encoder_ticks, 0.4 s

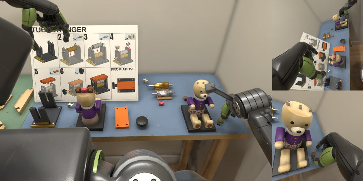R joints 131 115 -121 119 58 -65 46, 370 -525 38, 17 10 -98, 83 -55 8, 18, tips 15 24 124, 15 70 125, 6 43 75, -10 40 66, -21 39 59. L joints 136 31 -95 100 121 -66 18, 389 1 321, 0 0 -100, -57 82 0, 43, tips 15 -7 124, 15 -86 125, 6 -43 74, -10 -41 65, -21 -39 60. Torso joints 284. Camera -109 -205 546, 78 -3 -62, -4 -100 0
3533,3357,668,3398,2707,1305,2567,18,15,24,124,15,70,125,6,43,75,-10,40,66,-21,39,59,3593,2397,972,3183,3428,1299,2253,43,15,-7,124,15,-86,125,6,-43,74,-10,-41,65,-21,-39,60,284

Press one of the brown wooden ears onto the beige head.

3540,3365,646,3399,2694,1316,2568,18,15,24,124,15,70,125,6,44,74,-10,40,67,-21,40,59,3594,2397,973,3181,3429,1297,2252,43,15,-7,124,15,-87,125,6,-44,74,-10,-41,65,-21,-39,59,283
